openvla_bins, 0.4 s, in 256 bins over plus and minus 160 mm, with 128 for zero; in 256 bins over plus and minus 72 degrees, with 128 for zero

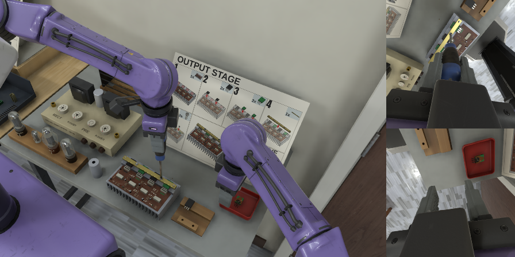R 91 157 836, -4 65 76, 54 -63 56, 46. L -83 33 847, -3 64 77, -13 76 -64, 29. Base. Camera 1709, 4 -65 -76

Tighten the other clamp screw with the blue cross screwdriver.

128 128 128 128 128 128 125 128 128 128 127 137 138 0 128 128 128
